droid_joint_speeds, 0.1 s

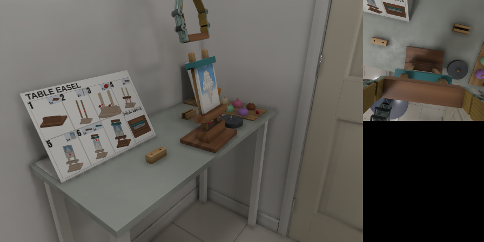R joints 17 43 66 -5 83 -21, 848 -287 402, -22 -2 -98, 8 -100 0, 139. Torso joints 173. Camera 254 526 486, 59 -71 -39, -78 -63 -2

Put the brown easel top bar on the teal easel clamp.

[0.01, 0.00, 0.02, 0.00, -0.02, 0.00, 0.27, 0.000]
